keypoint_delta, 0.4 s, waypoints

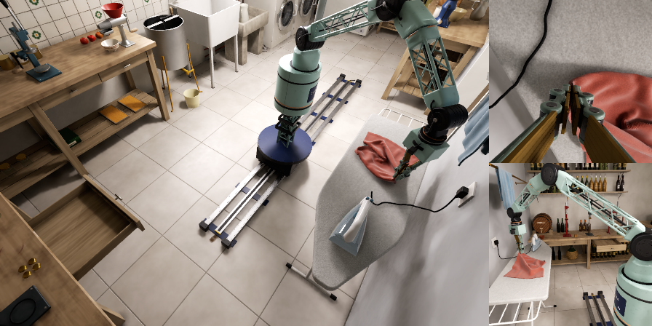R 721 897 699, 0 100 1, -34 -1 94, 3. Base. Camera 1864, 1 76 65, 100 -2 0

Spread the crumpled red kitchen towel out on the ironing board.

R508517474506499504499500490 B500501500
